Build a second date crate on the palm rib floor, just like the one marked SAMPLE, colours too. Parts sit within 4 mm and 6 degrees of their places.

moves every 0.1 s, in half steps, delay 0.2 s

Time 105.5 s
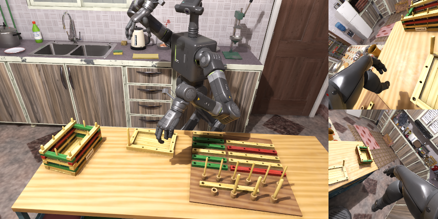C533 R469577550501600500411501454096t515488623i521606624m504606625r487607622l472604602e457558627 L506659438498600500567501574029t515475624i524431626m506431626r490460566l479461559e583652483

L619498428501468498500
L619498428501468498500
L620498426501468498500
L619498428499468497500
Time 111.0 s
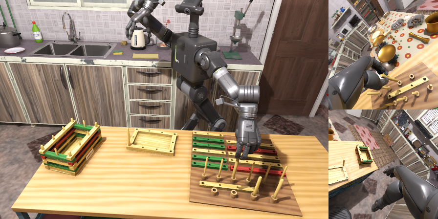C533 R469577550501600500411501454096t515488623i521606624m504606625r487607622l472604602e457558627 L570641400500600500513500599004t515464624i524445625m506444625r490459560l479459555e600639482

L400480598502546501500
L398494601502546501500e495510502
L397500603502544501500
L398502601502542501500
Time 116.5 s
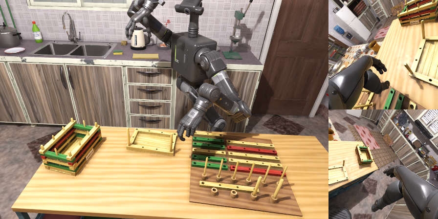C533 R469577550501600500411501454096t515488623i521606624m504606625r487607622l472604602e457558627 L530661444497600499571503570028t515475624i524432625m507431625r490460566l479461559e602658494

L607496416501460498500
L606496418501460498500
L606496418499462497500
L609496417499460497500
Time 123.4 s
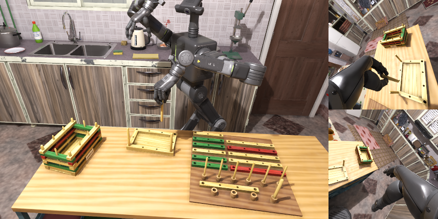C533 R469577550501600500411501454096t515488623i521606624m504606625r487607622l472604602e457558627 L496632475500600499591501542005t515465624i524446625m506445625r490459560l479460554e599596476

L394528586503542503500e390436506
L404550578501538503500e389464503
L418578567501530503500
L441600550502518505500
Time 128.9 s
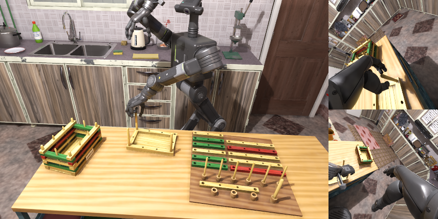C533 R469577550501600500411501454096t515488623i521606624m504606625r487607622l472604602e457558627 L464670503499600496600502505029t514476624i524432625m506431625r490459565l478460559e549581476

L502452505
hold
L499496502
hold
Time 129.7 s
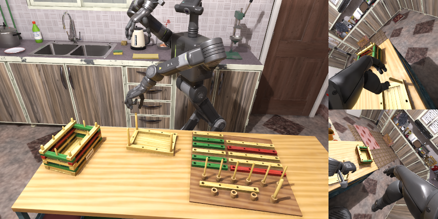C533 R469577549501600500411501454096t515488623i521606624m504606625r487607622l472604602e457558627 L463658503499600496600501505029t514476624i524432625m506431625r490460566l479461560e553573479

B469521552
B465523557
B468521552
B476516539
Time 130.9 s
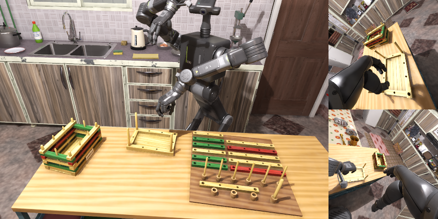C533 R500577534501600500422501437096t515488623i521606624m504606625r487607622l472604602e475558607 L505658488501600496597501525029t514476624i524432625m506431625r490460566l479461560e598573482

hold
hold
hold
B503498500
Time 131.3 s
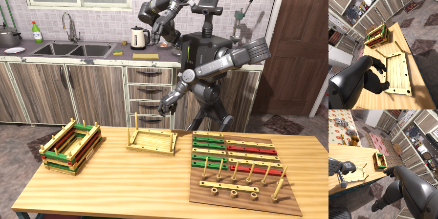C533 R502577534501600500422501437096t515488623i521606624m504606625r487607622l472604602e475558607 L507658487500600496597501525029t514476624i524432625m506431625r490460566l479461560e598573482

B511492500
B520485500
B524482500
B518486500
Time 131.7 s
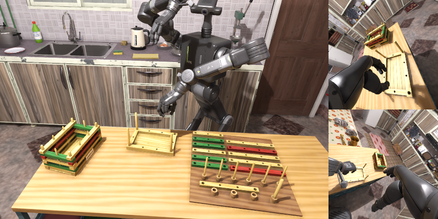C533 R502576534500600500422500437096t515488623i521606624m504606625r487607622l472604602e473558607 L506658487500600496597501525029t514476624i524432625m506431625r490460566l479461560e596573482

hold
hold
hold
hold
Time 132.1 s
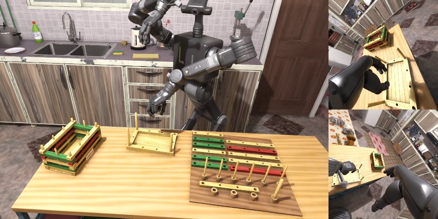C533 R487578534502600500422502437096t515488623i521606624m504606625r487607622l472604602e464558607 L492659487501600496597500525029t514476624i524432625m506431625r490460566l479461560e587573482

hold
hold
hold
hold
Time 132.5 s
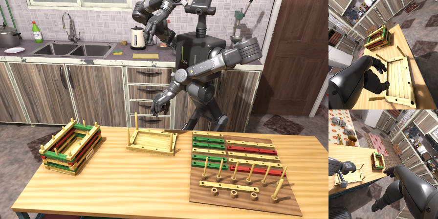C533 R494576534500600500422500437096t515488623i521606624m504606625r487607622l472604602e465558607 L497658487499600496597502525029t514476624i524432625m506431625r490460566l479461560e588573482

hold
hold
R503498503 L522498486500494500500
L541498466500486500500
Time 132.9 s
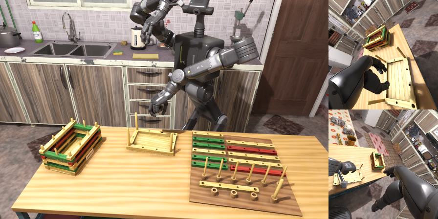C533 R491577534501600500422501437096t515488623i521606624m504606625r487607622l472604602e464558607 L495658487500600496597501525029t514476624i524432625m506431625r490460566l479461560e588573482

L571498444500476500500
L595498428500470500500
L609498417500466500500
L612498414502466501500
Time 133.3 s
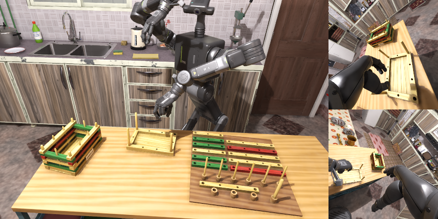C533 R491577534501600500422501437096t515488623i521606624m504606625r487607622l472604602e464558607 L503658480500600496594501534029t514476624i524432625m506431625r490460566l479461560e597575481

L608498414500466500500e618582520
L606498414500466500500
L604498417500466500500
L598498423500468500500e573668532
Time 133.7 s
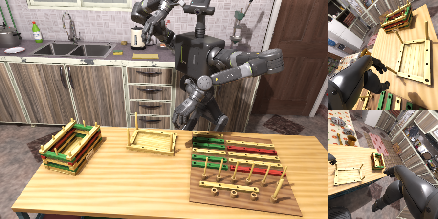C533 R492577534501600500422501437096t515488623i521606624m504606625r487607622l472604602e464558607 L526658463500600497584502555029t514476624i524432625m506431625r490460566l479461560e621587484

L597500420501468498500e541666536
L609502413502464496500e523626537
L606498414501464498500e514586532
L611500412499464497500e512554527
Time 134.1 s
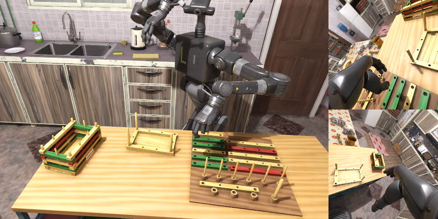C533 R491577534501600500422501437096t515488623i521606624m504606625r487607622l472604602e464558607 L546658446499600498569502573029t514476624i524432625m506431625r490460566l479461560e637619491

L611496412499464497500e509532519
L613498412501464498500e504518511
L611498412500464500500e503504503
L610496409500464500500
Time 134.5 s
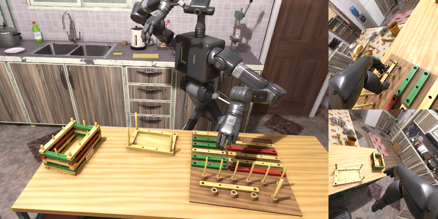C533 R491577534501600500422501437096t515488623i521606624m504606625r487607622l472604602e464558607 L568659428500600499549501587029t514476624i524432625m506431625r490460566l479461560e640633496

L610496411499464497500
L609494413499464497500
L609494413498464499500
L603496415500466500500
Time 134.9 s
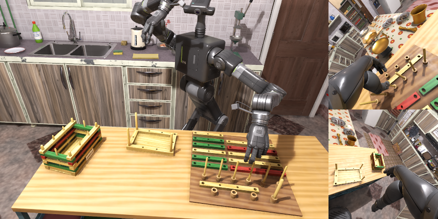C533 R491577534501600500422501437096t515488623i521606624m504606625r487607622l472604602e464558607 L590659410499600500527500596029t514476624i524432625m506431625r490460566l479461560e640633496

L584500430498472499500e488432473
L565502448498478499500e489436480
L536500472496488498500
L516496489496494498500
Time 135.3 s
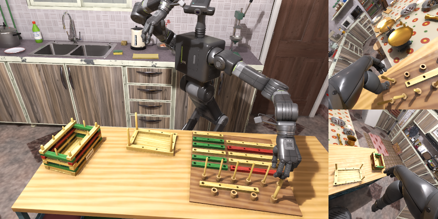C533 R491577534501600500422501437096t515488623i521606624m504606625r487607622l472604602e464558607 L610660393499600501504499600029t514476624i524432625m506431625r490460566l479461560e637623491

hold
hold
hold
hold
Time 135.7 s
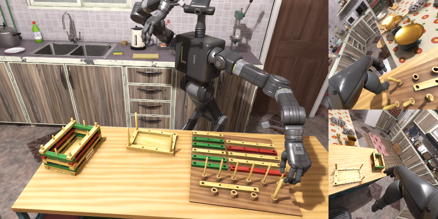C533 R491577534501600500422501437096t515488623i521606624m504606625r487607622l472604602e464558607 L615661389499600500499500600029t514476624i524432625m506431625r490460566l479461560e636618490

hold
L498496505
hold
hold
L498496504
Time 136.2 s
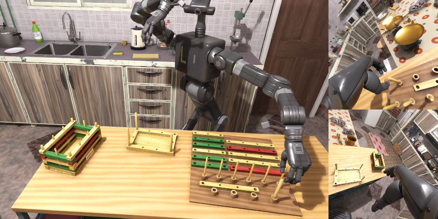C533 R491577534501600500422501437096t515488623i521606624m504606625r487607622l472604602e464558607 L615660389499600500498500600029t514476624i524432625m506431625r490460566l479461560e636618490

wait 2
L498512505
L497526507
L499536508
L500532504
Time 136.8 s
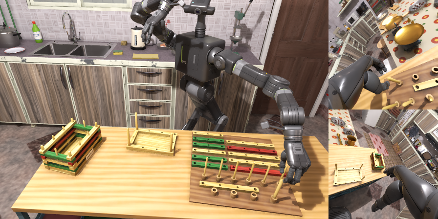C533 R491577534501600500422501437096t515488623i521606624m504606625r487607622l472604602e464558607 L615662390499600500498500600029t514476624i524432625m506431625r490460566l479461560e637619490

L499532502
L499526502
L498516504500500500500
hold
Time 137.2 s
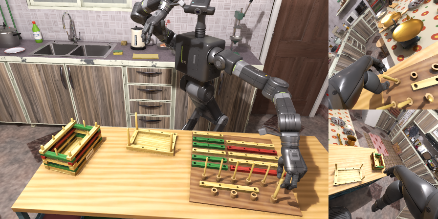C533 R491577534501600500422501437096t515488623i521606624m504606625r487607622l472604602e464558607 L615669390500600500499500600029t514476624i524432625m506431625r490460566l479461560e637622491

hold
Lt501498500i499502500m500503500
Lt501496500i499504500m500505500
Li500504500m500505500
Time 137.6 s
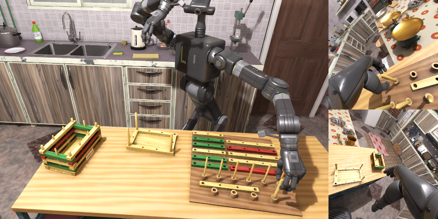C533 R491577534501600500422501437096t515488623i521606624m504606625r487607622l472604602e464558607 L615671390499600500499500600029t515476624i524432625m506431625r490460566l479461560e636622491

Lt500497500i500504500m500505500
Lt500497500i500504500m500505500
Lt500497500i500504500m500505500
Lt500497500i500504500m500505500
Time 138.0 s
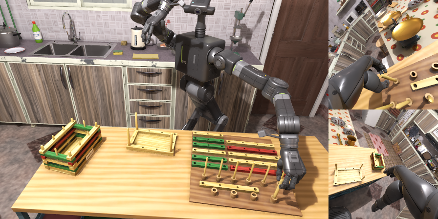C533 R491577534501600500422501437096t515488623i521606624m504606625r487607622l472604602e464558607 L615671390499600500499500600019t515471624i524437625m506438625r490460566l479461560e636622491

Lt500497500i500504500m500505500
Lt500497500i500505500m500505500
Lt500497500i500505500m500505500
Lt499496500i500505500m500505500
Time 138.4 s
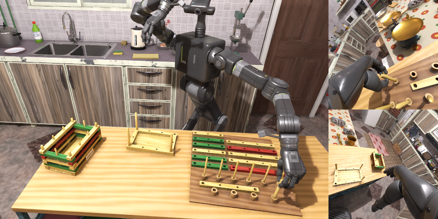C533 R491577534501600500422501437096t515488623i521606624m504606625r487607622l472604602e464558607 L615671390499600500499500600010t515468624i524442625m506444625r490460566l479461560e636622491

Lt499501500i500505500m500500499
Lt500497499i500501499m500502498
Lt501494498i499501499m499503498r500500497l500500498
Li499499499l500500497
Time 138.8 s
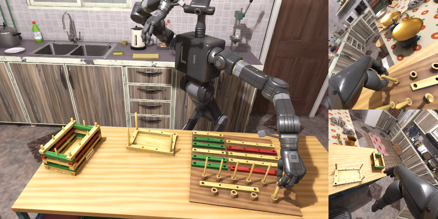C533 R491577534501600500422501437096t515488623i521606624m504606625r487607622l472604602e464558607 L615671390499600500499500600006t515468625i524447626m507446626r490460566l479461560e636622491

Li499501500r500500497
Lt500496499i500502499r500499498l500499498
Li500503499r500499498l500499498
hold
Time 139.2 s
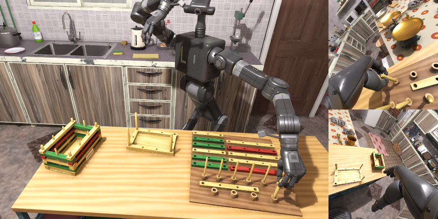C533 R491577534501600500422501437096t515488623i521606624m504606625r487607622l472604602e464558607 L615671390499600500499500600005t516466624i523445626m506447625r490460563l479461557e636622491

hold
L498466504
L498432504
L498394504
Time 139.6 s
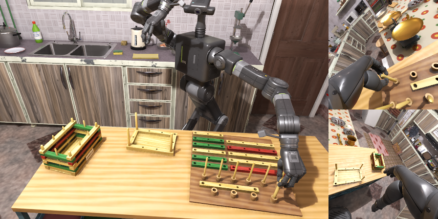C533 R491577534501600500422501437096t515488623i521606624m504606625r487607622l472604602e464558607 L615671390499600500498500600004t516466624i524445625m506448625r490459561l479460555e636622491

R498498504 L494378508
L482364521
L469372536500504500500t499496499m501501500r499499499
L450402554500518500500
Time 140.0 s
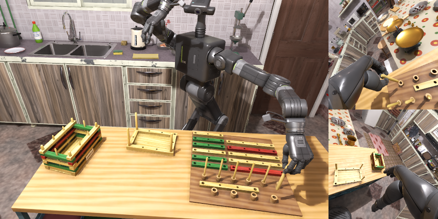C533 R491577534501600500422501437096t515488623i521606624m504606625r487607622l472604602e464558607 L614650390499600500498500600004t516466624i524445625m506448625r490459561l479460555e636617490

L433440571500536500500
L420480587501548498500i499503499m500502499e504556511
L410504596501550498500t500495499l500500499
L405524600502548501500r500500499
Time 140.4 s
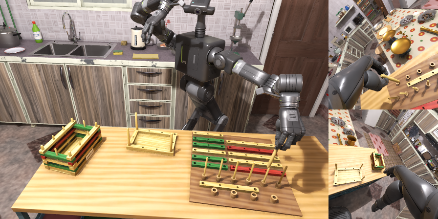C533 R491577534501600500422501437096t515488623i521606624m504606625r487607622l472604602e464558607 L603632402499600499515501599005t515466624i524446625m507447626r490458561l478460555e636618490

L404534604502548501500t501495499
L404538602502546501500
L404538604500548500500e500546520
L404538602502546501500e500534515
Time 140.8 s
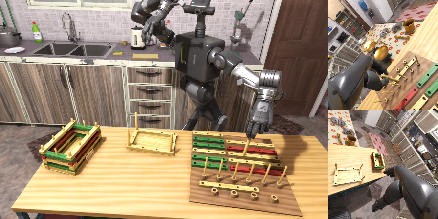C533 R491577534501600500422501437096t515488623i521606624m504606625r487607622l472604602e464558607 L585637422500600499546501589004t515466624i524446625m507447625r490459560l478460554e637632493

L402540603502548501500e499528513
L401540600502546501500
L401540600501546503500
L403540599501546503500
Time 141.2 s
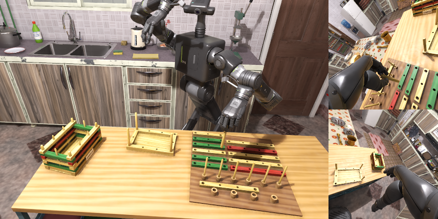C533 R491577534501600500422501437096t515488623i521606624m504606625r487607622l472604602e464558607 L566644442500600498572501570004t515466624i524446625m507447625r490459560l478460554e636639496

L405538600502546501500
L404538602500546500500
L404538604499546502500
L404538602501546503500
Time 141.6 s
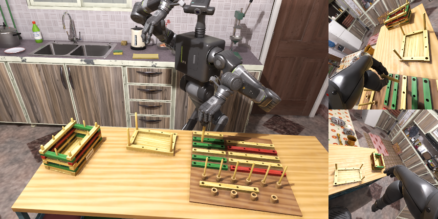C533 R491577534501600500422501437096t515488623i521606624m504606625r487607622l472604602e464558607 L547652461500600498590501544004t515466624i524446625m507447625r490459560l478460554e635640496

L407536597501544503500e454494466
L411534592501542503500e432532472
L417532588501538503500
L438524566502528501500
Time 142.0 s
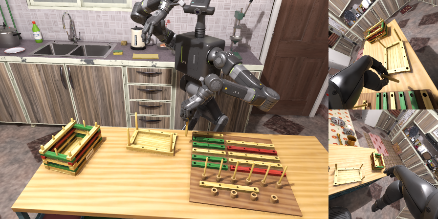C533 R491577534501600500422501437096t515488623i521606624m504606625r487607622l472604602e464558607 L529660480499600497599501515004t515466624i524445625m507447625r490459560l478460554e629636489

L461514544502518501500
L482504521
L496500509499504502500
hold
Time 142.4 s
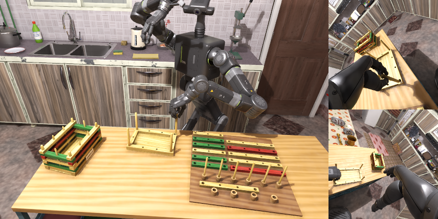C533 R491577534501600500422501437096t515488623i521606624m504606625r487607622l472604602e464558607 L518664492499600498600501498004t515466624i524445625m507447625r490459560l478460554e616645487

hold
hold
L496504505
L496508505
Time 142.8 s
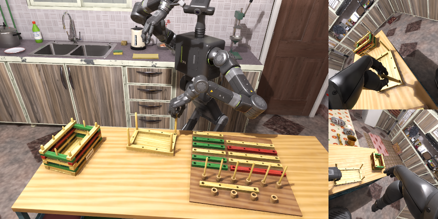C533 R491577534501600500422501437096t515488623i521606624m504606625r487607622l472604602e464558607 L518664492498600498600502497004t515466624i524445625m507447625r490459560l478460554e615646487

L496510505498500499500
L498506504
L498502504
hold
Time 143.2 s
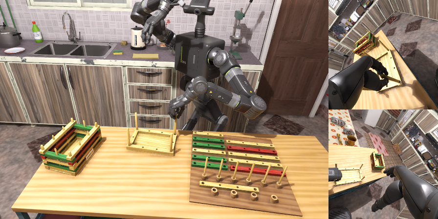C533 R491577534501600500422501437096t515488623i521606624m504606625r487607622l472604602e464558607 L518666492498600497600502497004t515466624i524445625m507447625r490459560l478460554e615646487

hold
L499498502t502495499
L499500502
L499508502
L499514502
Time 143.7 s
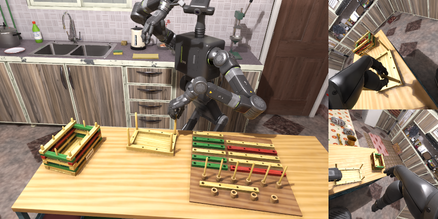C533 R491577534501600500422501437096t515488623i521606624m504606625r487607622l472604602e464558607 L518666493498600497600502497004t515466624i524445625m507447625r490459560l478460554e615647487

L499520502
L500522500
L501516503
L501506503
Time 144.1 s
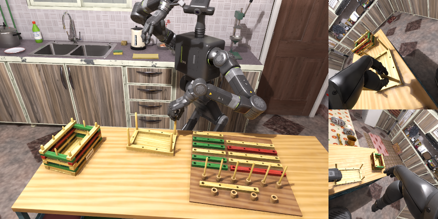C533 R491577534501600500422501437096t515488623i521606624m504606625r487607622l472604602e464558607 L518669492498600497600502497004t516466624i524445625m507447625r490459560l478460554e616648488

L499498502499500502500
hold
hold
hold
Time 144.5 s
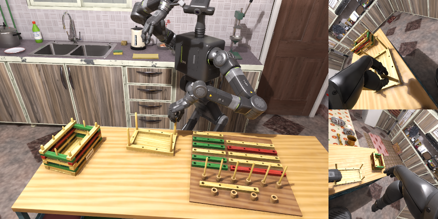C533 R491577534501600500422501437096t515488623i521606624m504606625r487607622l472604602e464558607 L518671492498600497600502497004t516466624i524445625m507447625r490459560l478460554e617648489

Lt500498500i499502500m500501500
Lt500499500i500501500m500501500
Lt500501500i500499500m500499500
Lt500502500i500498500m500498500
Lt500502500i500497500m500497500
Lt500503500i500497500m500497500
